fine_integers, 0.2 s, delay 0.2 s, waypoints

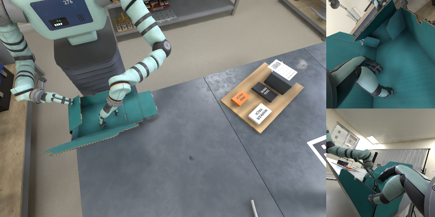R 365 -107 843, 20 78 -60, 64 36 68, 49, tips 14 8 104, 17 69 105, 4 72 105. L 473 36 775, 1 -1 -100, -44 90 -1, 52, tips 13 -6 104, 18 -70 105, 4 -71 105. Base. Camera 867 176 1483, -46 14 -88, 31 95 -2
36538,-10706,84271,-10588,-24728,-13392,4942,1437,818,10449,1741,6887,10498,388,7153,10489,47256,3585,77451,-7096,30567,-117,5186,1283,-631,10409,1797,-7046,10521,356,-7109,10503,0,0,0

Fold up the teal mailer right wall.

36703,-11073,84191,-10579,-24736,-13336,4972,1276,862,10437,1743,6984,10498,384,7046,10484,47150,3705,76292,-7102,30672,217,3420,1186,-1380,10514,1788,-6845,10523,404,-7254,10704,-5,-53,-3
